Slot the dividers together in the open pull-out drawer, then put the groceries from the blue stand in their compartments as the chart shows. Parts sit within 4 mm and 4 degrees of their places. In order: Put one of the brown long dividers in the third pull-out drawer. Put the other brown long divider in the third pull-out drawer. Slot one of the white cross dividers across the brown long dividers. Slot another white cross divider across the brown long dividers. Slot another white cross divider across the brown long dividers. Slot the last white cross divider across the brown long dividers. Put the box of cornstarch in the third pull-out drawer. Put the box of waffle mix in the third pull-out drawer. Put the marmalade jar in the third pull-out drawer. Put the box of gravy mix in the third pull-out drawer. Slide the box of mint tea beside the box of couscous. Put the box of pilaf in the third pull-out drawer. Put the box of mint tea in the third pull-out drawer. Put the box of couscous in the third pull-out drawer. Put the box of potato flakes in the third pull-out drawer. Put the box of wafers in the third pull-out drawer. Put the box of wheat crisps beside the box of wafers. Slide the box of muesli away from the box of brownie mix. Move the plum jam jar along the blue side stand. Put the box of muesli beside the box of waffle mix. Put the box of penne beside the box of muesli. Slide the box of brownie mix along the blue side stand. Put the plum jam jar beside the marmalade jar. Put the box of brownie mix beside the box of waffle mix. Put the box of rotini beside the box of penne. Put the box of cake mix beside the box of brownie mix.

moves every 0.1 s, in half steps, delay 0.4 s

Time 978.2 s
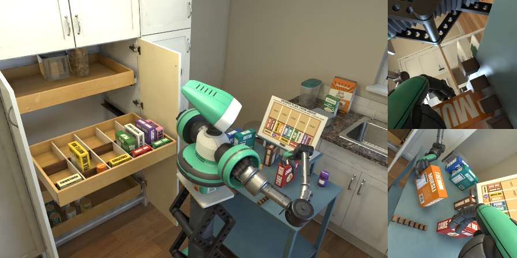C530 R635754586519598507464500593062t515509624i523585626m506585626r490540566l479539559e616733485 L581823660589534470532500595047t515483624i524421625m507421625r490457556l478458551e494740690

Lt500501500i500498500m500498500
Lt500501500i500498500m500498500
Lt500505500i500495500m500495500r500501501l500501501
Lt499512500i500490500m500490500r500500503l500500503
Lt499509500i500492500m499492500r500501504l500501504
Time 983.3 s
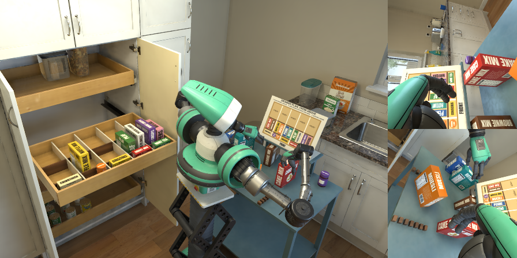C530 R635754586519598507464500593062t515509624i523585626m506585626r490540566l479539559e616733485 L605763673538576552411516542068t515495624i524412626m507412626r490460566l479461560e491708695

L497480522490466513500e534476500
L496482520491466511500
L496484516493472509500
L499486512495480507500
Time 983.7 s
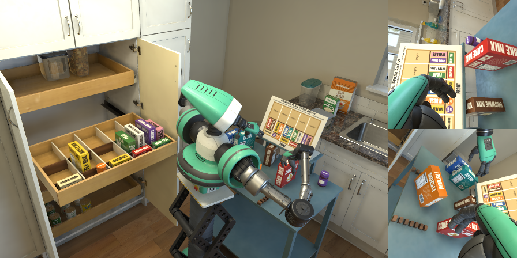C530 R635754586519598507464500593062t515509624i523585626m506585626r490540566l479539559e616733485 L603759677518582554402510518068t515495624i524412626m507412626r490460566l479461560e497704696

hold
L500498502500496502500
hold
hold
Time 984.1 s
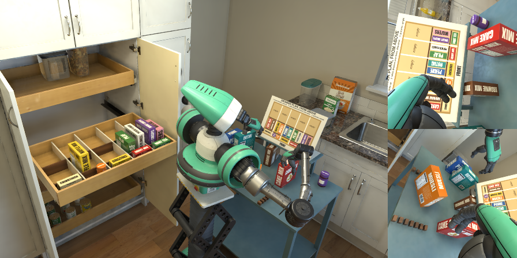C530 R635754586519598507464500593062t515509624i523585626m506585626r490540566l479539559e616733485 L602756682499586550400502495068t515495624i524412626m507412626r490460566l479461560e503700696

B500500499
B501496490
B503488474
L502498496 B505479457
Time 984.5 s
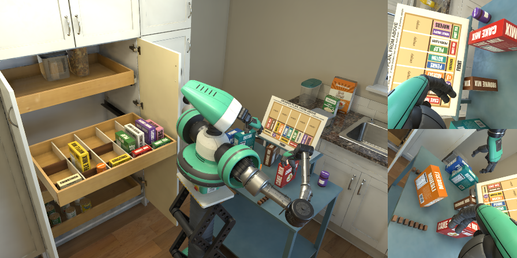C530 R635754586519598507464500593062t515509624i523585626m506585626r490540566l479539559e616733485 L602755682495587549401500490068t515495624i524412626m507412626r490460566l479461560e504699695

B506473443
B507468434
B507467431
B506469435
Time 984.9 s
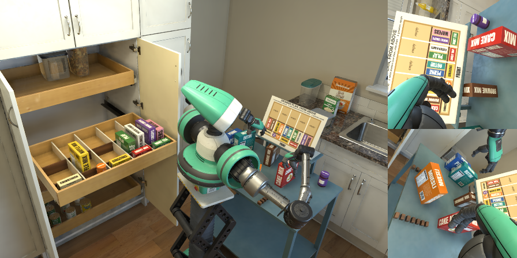C530 R636753580520598506469501595062t515509624i523585626m506585626r490540566l479539559e615733481 L608755678498587549400501495068t515495624i524412626m507412626r490460566l479461560e510699695

B505474443
B505480457
B503488475
B502494487
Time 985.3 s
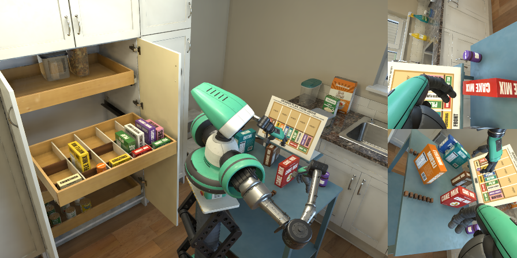C530 R646754549520598503487500599062t515509624i523585626m506585626r490540566l479539559e606733458 L636755650506587550401500513068t515495624i524412626m507412626r490460566l479461560e540699687

B504492482
L497500506 B509486466
B513479450
B516474439
